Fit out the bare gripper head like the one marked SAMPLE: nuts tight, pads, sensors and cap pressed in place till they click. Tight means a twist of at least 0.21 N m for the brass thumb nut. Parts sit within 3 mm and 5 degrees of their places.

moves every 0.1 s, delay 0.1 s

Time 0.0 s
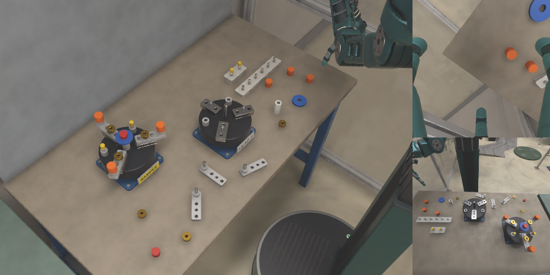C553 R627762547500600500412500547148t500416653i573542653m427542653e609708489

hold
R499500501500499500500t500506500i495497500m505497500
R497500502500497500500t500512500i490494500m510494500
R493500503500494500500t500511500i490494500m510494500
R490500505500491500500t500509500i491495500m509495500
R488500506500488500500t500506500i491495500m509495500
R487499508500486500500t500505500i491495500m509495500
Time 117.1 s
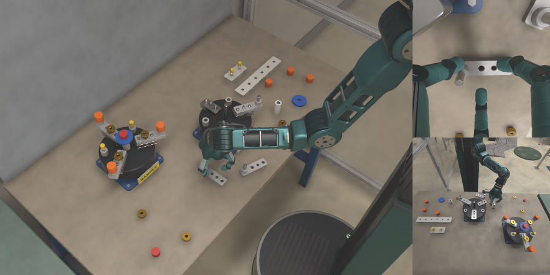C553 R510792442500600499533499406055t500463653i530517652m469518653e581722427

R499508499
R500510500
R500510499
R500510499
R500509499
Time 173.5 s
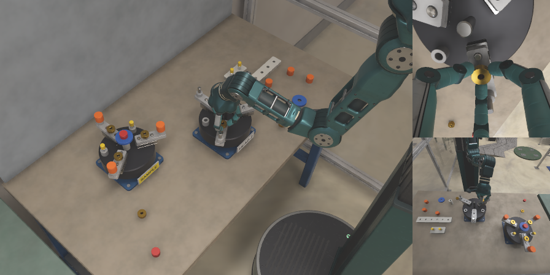C553 R517769470500600500559500419023t500480652i517510652m482510652e587731435

R500500500500516500500
R500500500500516500500
R500500500500516500500
R500500500500516500500
R500500501500516500500
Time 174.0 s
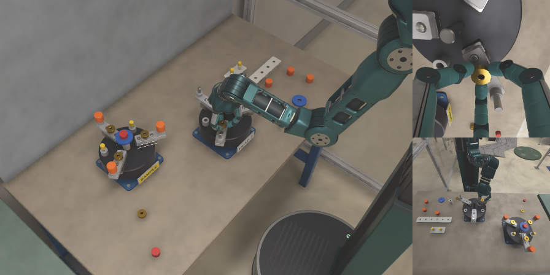C553 R517769470500600500535500406023t500480652i517510652m482510652e584730435

R500500501500516500500
R500499501500516500500
R499500500500516499500
R499500500500516499500
R500499501500512500500
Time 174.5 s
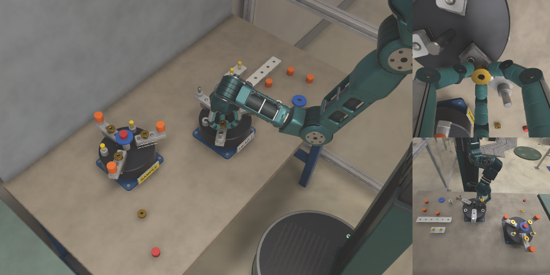C553 R517769470500600500506500400023t500480652i517510652m482510652e580729435

R500500501500506500500
hold
hold
R500500501500500500500t500504498i494497497m506496497
Rt500501499i498499499m502499499
Rt500499500i501500500m499500500
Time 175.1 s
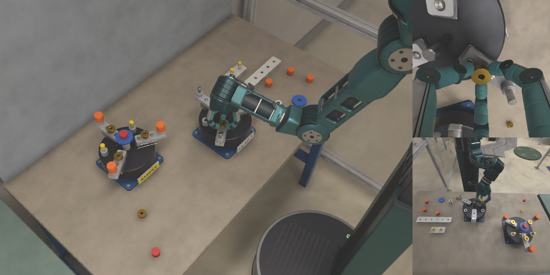C553 R517769470500600500495500400024t500480652i517510652m482510652e578728435

R500500500t500499500m499501500
Rt500498500i501501500m499501500
Rt500498500i501501500m499501500
hold
hold
Ri501501500
hold
Rt500499501
Rm499500500
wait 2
R500500500500495500500
R500500500500486500500
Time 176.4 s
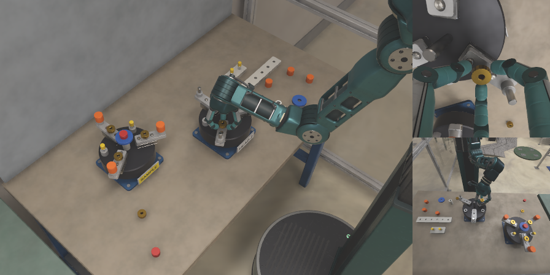C553 R517769470500600500495500400031t500476653i520512653m479512653e578728435

R500500500500479500500
R501500500500476500500
R501500500500476500500
R500500500500476501500
R500500500500481501500
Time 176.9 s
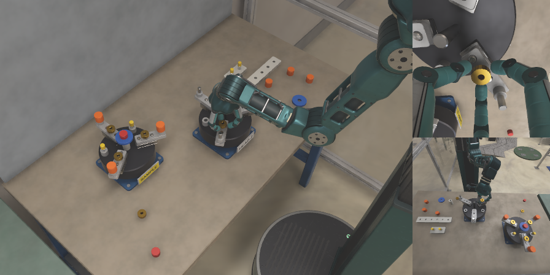C553 R517769470500600500530500404031t500476653i520512653m479512653e583730435

hold
R500500500500498500500
hold
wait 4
Rt500506500i496497500m505497500
hold
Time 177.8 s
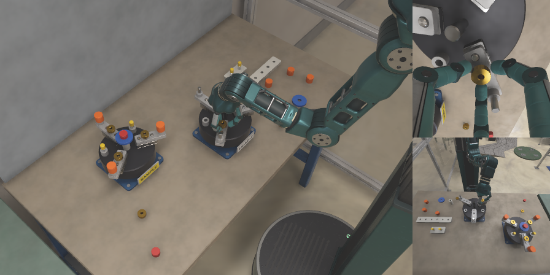C553 R517769470500600500545500411031t500476653i520512653m479512653e585731435

Rt500506500i496497500m505497500
Rt500502499i499499499m502499499
Rt500505497i495497497m506496496
Rt500508496i491495495m510494495
hold
hold
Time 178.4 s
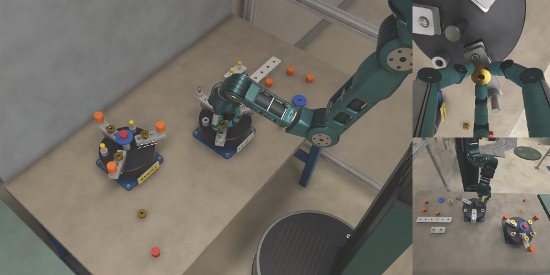C553 R517770470500600500545500411023t500480652i517510652m482510652e585731435

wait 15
R500499500500505500500
R500499499500514500500
R500500499500521500500
R500500500500524500500
R500499500500524500500
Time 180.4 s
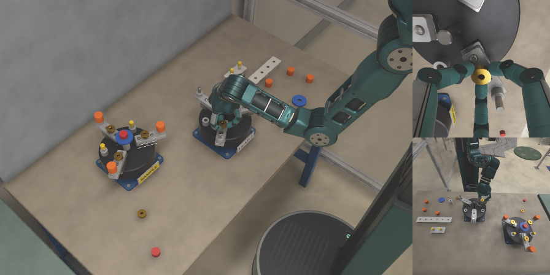C553 R517770470500600500529500404023t500480653i517510652m483510653e583730435

R500499499500524500500
R500500500500519499500
hold
R500499500500502500500t500506497i493496497m508496496
R500499500500500500500
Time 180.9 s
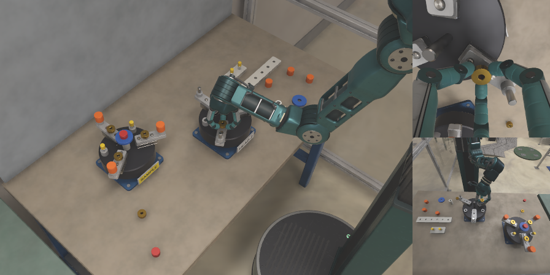C553 R517770470500600500495500400023t500481652i517510652m482510653e578728435

hold
R500500500t500503499i496498499m504498499
Rt500500501i499500500m500500501
Rt500499500i501500500m499500500
Rt500499500i501501500m499501500
Rt500498499i502501499m498501499
Rt500497500i502501500
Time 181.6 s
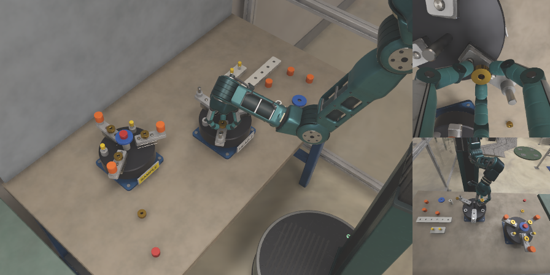C553 R517769470500600500495500400027t500479653i519511653m481511653e578728435

Rt500498500i502501500m498501500
hold
hold
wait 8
R500500500500493500500
R500500500500481500500
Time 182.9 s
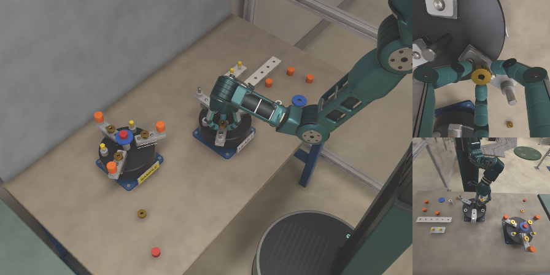C553 R517770470500600500496500400031t500476653i521512652m479512653e578728435

R501500500500472500500
R501500500500468501500
R500499500500468501500
R500500500500469500500
R500500500500475500500
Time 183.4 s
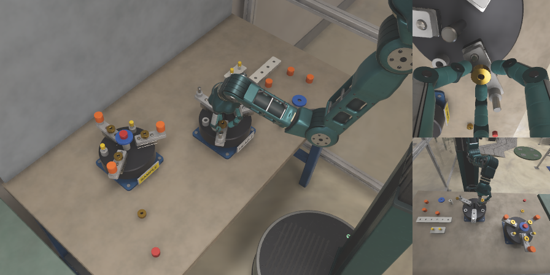C553 R517769470500600500546500411031t500476653i521512652m479512653e584730435

hold
R500500500500497501500
hold
hold
hold
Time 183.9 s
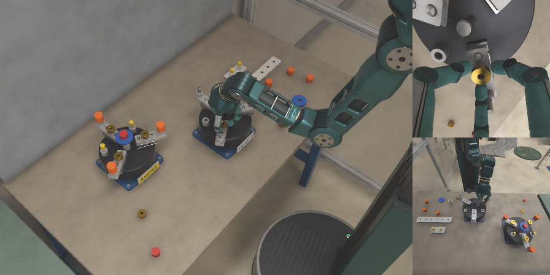C553 R517769470499600500560500420031t500476653i521512652m479512653e587731435

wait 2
Rt500505500i496498500m505497500
hold
Rt500506500i496498500m505497500
Rt500500499i496497500m501499499
R500500500t500504498i496498498m505497497
Rt500508496i492495496m509495495
Rt500507498i494497497m507496497
Rm507496497
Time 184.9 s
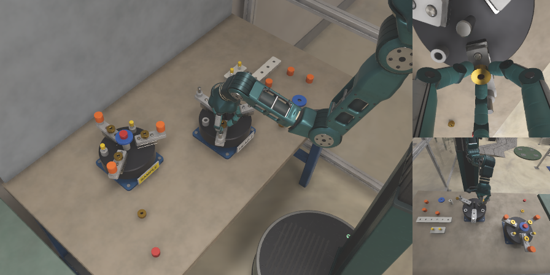C553 R517770470500600500560500420023t500480653i517510652m483510652e587731435

hold
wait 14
R500500500500507500500
R500500500500519500500
R500500500500528499500
R500500500500532499500
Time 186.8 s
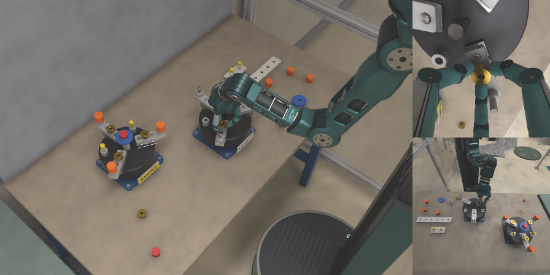C553 R517770470499600500545500411024t500480653i517510652m482510653e586731434

R500500500500532500500
R500500500500532500500
R500500500500525500500
R500500500500512500500
hold
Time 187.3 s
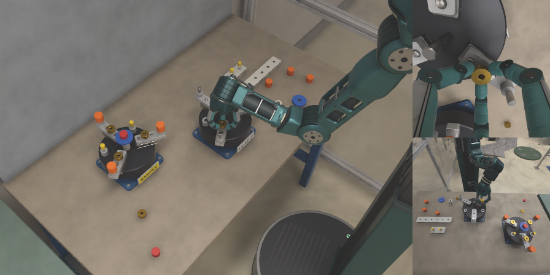C553 R517770470499600500495500400024t500480653i517510652m482510653e578728435

hold
R500500500500500500500t500504498i496498498m505497498
Rt500501499i499499499m502499499
Rt500499500i501500500m499500500
Rt500499500i501501500m499501500
Rt500498500i502501500m498501500
Rt500498500i502501500m498501500
Rt500497500i502501500m497501500
Rm499501500
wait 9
R500500500500493500500
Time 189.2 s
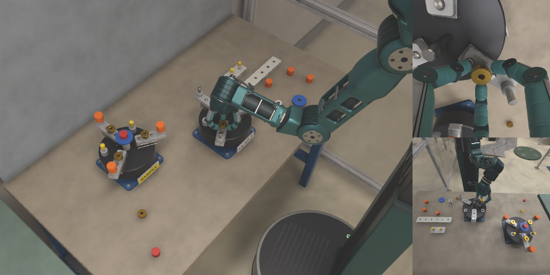C553 R517770470499600500495500400032t500475653i521512653m479512653e578728435

R500500500500481500500
R501500500500472500500
R501500500500475500500
R500500500500487501500
hold
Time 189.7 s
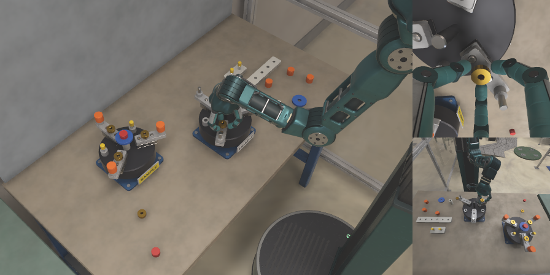C553 R517770470500600500527500404032t500475653i521512653m479512653e583730435

hold
hold
hold
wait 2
Rt500506500i495497500m505497500
hold
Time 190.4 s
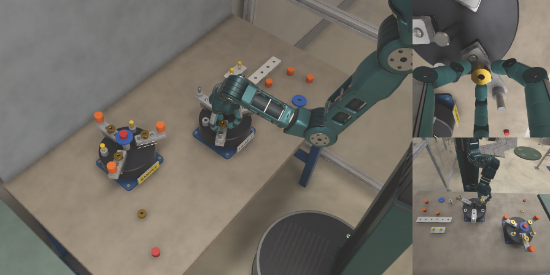C553 R517770470499600500529500404032t500475653i521512653m479512653e583730435

Rt500506500m505497500
Rt500503499i498499499m502499499
Rt500506497i494497497m506496497
R500500500t500508496i491495495m510494495
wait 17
R500499500500507500500
R500499500500519500500
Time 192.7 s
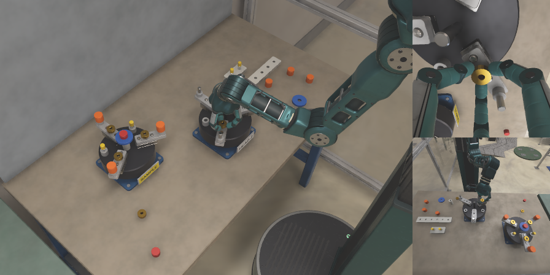C553 R517770470499600500529500404023t500480653i517510652m483510653e583730435

R500500500500528499500
R500499500500525499500
R500499500500513500500
hold
hold
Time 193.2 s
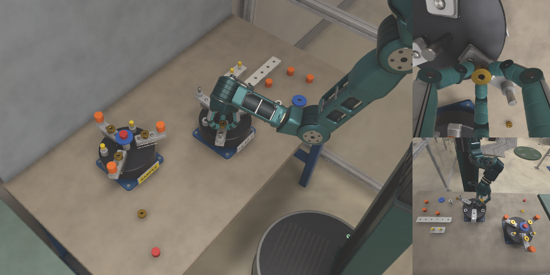C553 R517770470499600500495500400023t500480653i517510652m483510653e578728435

Rt500505498i494496497m507496497
Rt500502499i498499499m502499499
Rt500499500i501500500m499500500
Rt500499500i501501500m499501500
Rt500498500i502501500m499501500
Rt500498500i502501500m498501500
Rt500497500i502501500m498501500
Rm498501500
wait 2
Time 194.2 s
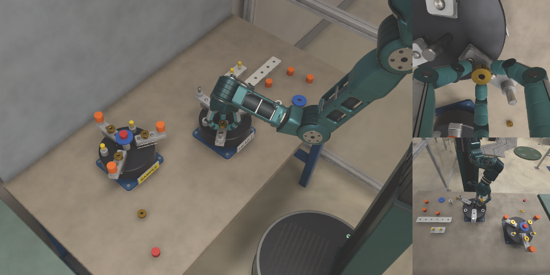C553 R517770470499600500495500400032t500475653i521512653m479512653e578728435

Rm500500499
hold
hold
Rt500501499
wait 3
R500500500500493500500
R500500500500481500500
R501500500500472500500
R501500500500469500500
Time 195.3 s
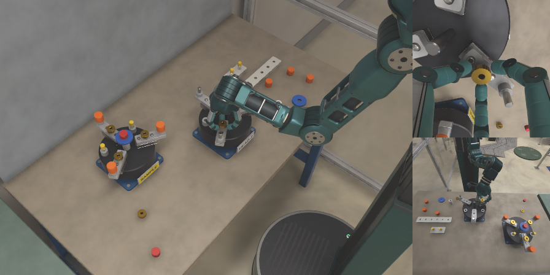C553 R517770470499600500513500401031t500476652i521512653m479512652e580729435

R500500500500468501500
R500500500500468501500
R500500500500475501500
hold
R500501500500497500500
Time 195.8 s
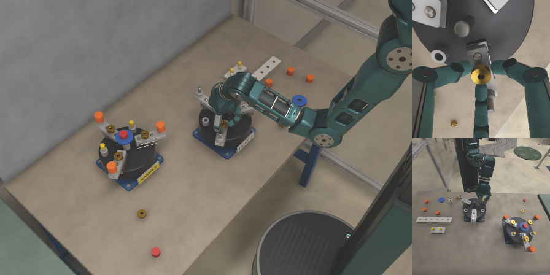C553 R517770470499600499560500420031t500476652i521512653m479512652e587731435

hold
R500500500
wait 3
Rt500504500i496497500m504498500
hold
Rt500504500i495497500m504498500
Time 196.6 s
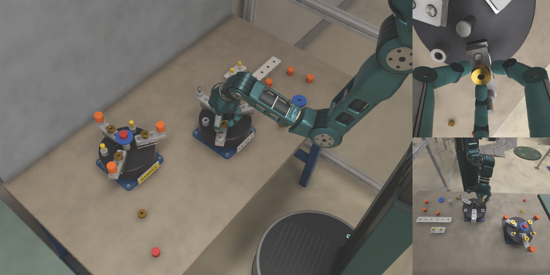C553 R517770470499600499560500420030t500477652i520512653m480512652e587731435

Rt500499500i499499500m501500500
Rt500503499i495497498m504498498
Rt500506497i491495495m508495496
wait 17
R500500500500507500500
R500500500500519500500
R500500500500528500500
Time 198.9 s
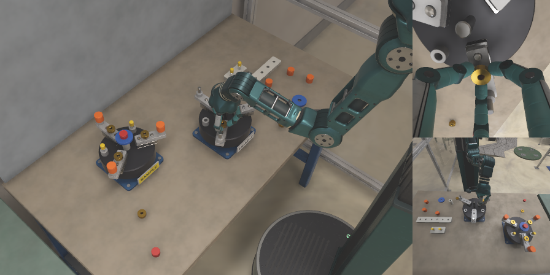C553 R517770470499600499557500418023t500480652i517510652m482510652e587731435

R500500500500532500500
R500500500500532499500
R500500500500532499500
R500500500500525500500
R500499500500513500500
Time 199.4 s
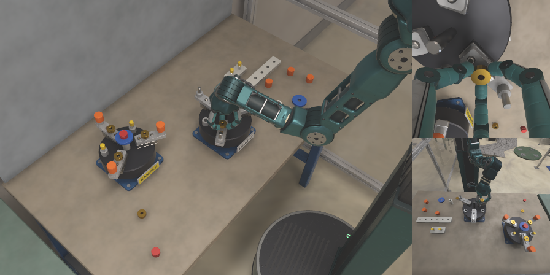C553 R517770470499600500506500400023t500480652i517510652m482510652e580729435

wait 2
R500500500500500500500t500504499i494497498m506497498
Rt500501499i498499499m502499499
Rt500499500i501500500m499500500
Rt500499500i501501500m499501500
Rt500498500i501501500m498501500
hold
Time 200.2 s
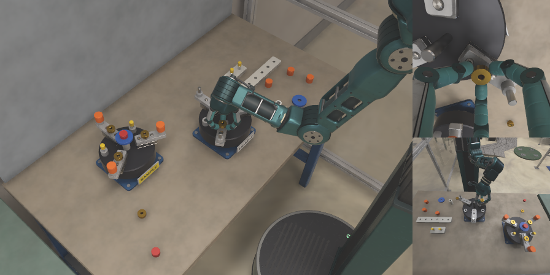C553 R517770470498600500494500400028t500478652i519511653m480511652e578728435

hold
Rt500501500
Rt500501500i502501500
Rt500499500
hold
Rt500498501m499500500
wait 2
R500500500500493500500
R500500500500481500500
R501500500500472500500
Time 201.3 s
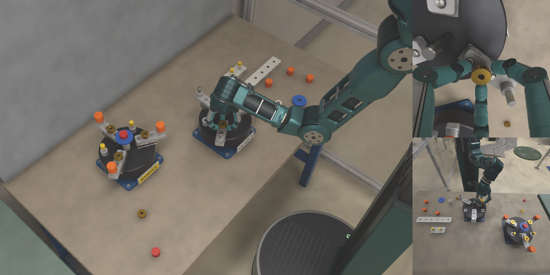C553 R517770470499600500501500400032t500476653i521512653m479512652e579729435

R501500500500475500500
R500499500500487501500
hold
hold
hold
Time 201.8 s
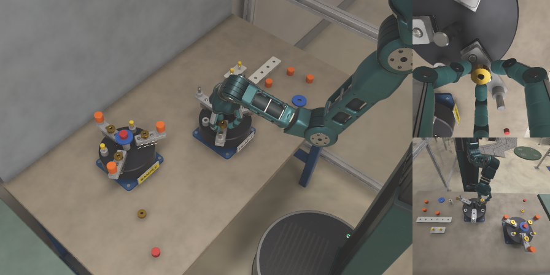C553 R517770469498600499529500404032t500476653i521512653m479512652e584730435

R500500501
hold
hold
hold
Rt500506500i496497500m504498500
hold
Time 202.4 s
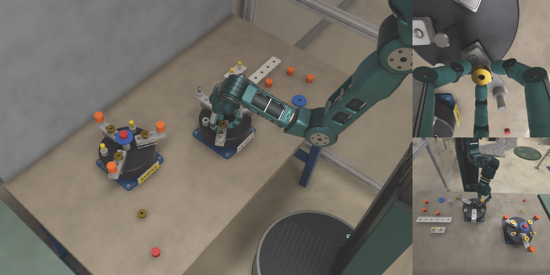C553 R517770470498600499529500404032t500476653i521512653m479512652e584730435

Rt500506500i495497500m504498500
Rt500502499i499499499m501500499
Rt500505498i495497497m505497498
Rt500507496i491495495m509495496
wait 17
R500500499500507500500
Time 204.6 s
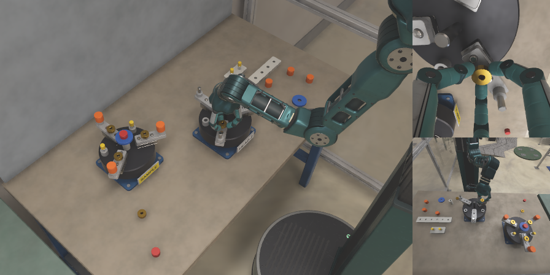C553 R517770470498600499529500404023t500481652i518510652m482510652e584730435

R500500499500519499500
R500500499500528499500
R500500500500525500500
R500500500500513500500
hold
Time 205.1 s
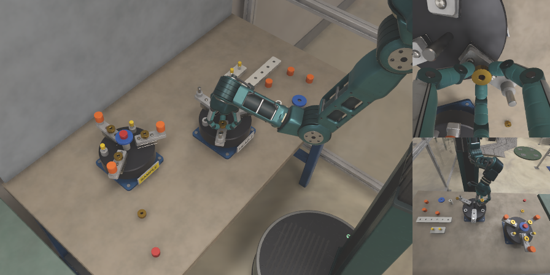C553 R517770470498600500495500400023t500481652i518510652m482510652e579729435

hold
R500500500500500500500t500505498i494496497m506497497
Rt500502499i498499499m502499499
Rt500499500i501500500m499500500
Rt500499500i501501500m499501500
Rt500498500i501501500m498501500
Rt500498500i502501500
hold
Rt500498500
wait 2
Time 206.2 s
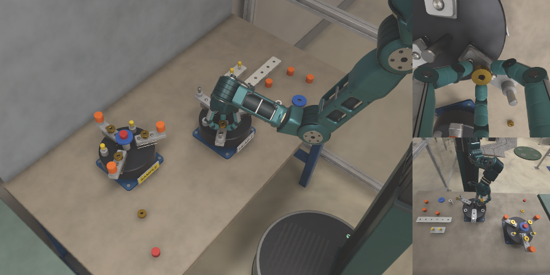C553 R517770470498600500494500400030t500476652i521512652m480512652e578728435

Rm499500500
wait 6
R500500500500493500500
R500500500500481500500
R501500500500472500500
R501500500500468500500
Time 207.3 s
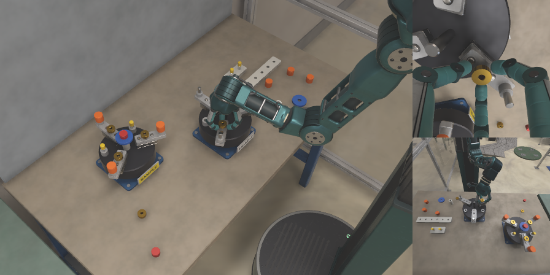C553 R517770470499600499512500401031t500476652i521512652m479512652e580729435

R500500500500468501500
R499500500500468501500
R500500500500475500500
R500500500500488500500
hold
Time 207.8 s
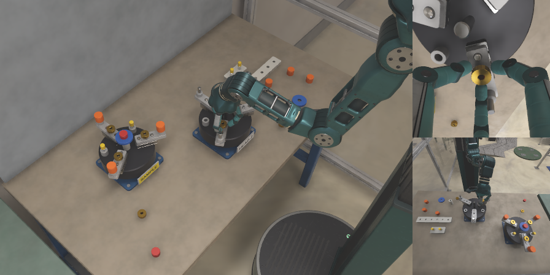C553 R517770470499600499559500419031t500476652i521512652m479512652e587731435

hold
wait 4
Rt500505500i496498500m504498500
hold
Ri496498500m504498500
Rt500499500i499500500m504498500
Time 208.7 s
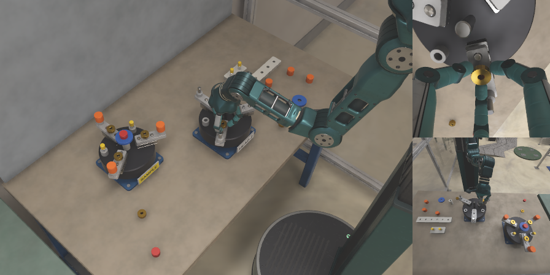C553 R517770470499600499559500420026t500479653i519511653m481511652e587731435

Rt500503498i496498498m503498498
Rt500507497i492495496m507496496
hold
Rt500505499i494497498m505497498
R501499500
Rt500505498
Ri494496497
Rm506497497
hold
Rt500506498
Rm506496497
Ri493496497
hold
Rm507496497
hold
hold
Rt500507497
Ri492496496
hold
Rm508496496
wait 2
R500499500500507500500
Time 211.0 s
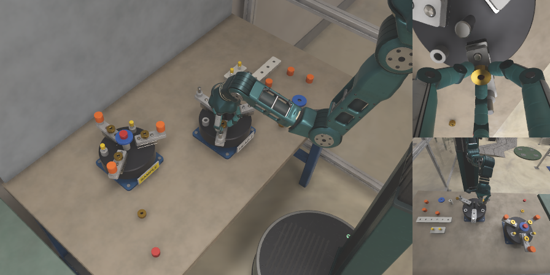C553 R517770470499600499559500420023t500480652i517510652m483510652e587731435

R500499500500519500500
R500500500500528500500
R500500500500531500500
R500499500500532500500
R501499500500532500500
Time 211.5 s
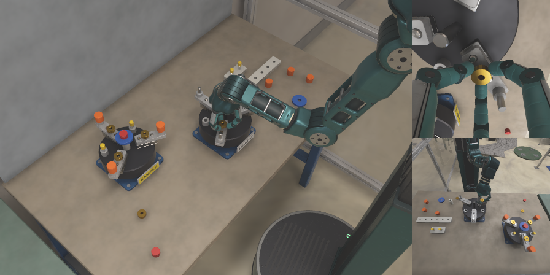C553 R517770470498600499523500403023t500480652i517510652m483510652e584730435

R500499500500525500500
R500499500500512499500
R500499500500503499500
hold
hold
